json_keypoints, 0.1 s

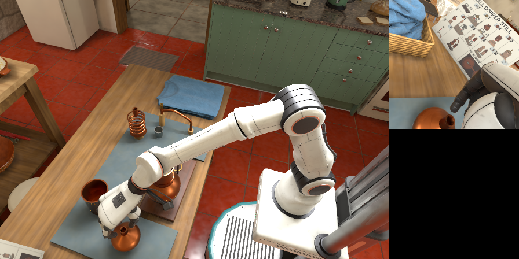R 630 311 121, 2 3 -100, 64 77 4, 22, tips 21 36 177, 22 97 178, 9 62 106, -14 58 93, -30 55 84. Base. Camera 376 557 998, 12 -65 -75, -96 -27 7
{"arm": {"points": [626.9, 307.9, 241.1, 616.2, 294.9, 120.5, 643.4, 327.3, 122.0], "thumb": [21.2, 36.0, 176.6], "index": [21.6, 97.0, 178.1], "middle": [9.1, 62.2, 105.8], "ring": [-13.9, 57.5, 93.4], "little": [-30.0, 55.3, 84.4]}, "base": [0.0, 0.0, 0.000]}

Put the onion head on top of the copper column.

{"arm": {"points": [626.2, 307.2, 234.7, 615.8, 294.3, 114.0, 643.1, 326.8, 115.6], "thumb": [21.0, 35.8, 176.6], "index": [21.5, 96.5, 178.1], "middle": [8.9, 62.0, 105.0], "ring": [-14.0, 57.6, 93.4], "little": [-30.4, 55.2, 84.5]}, "base": [-0.3, -0.1, 0.000]}
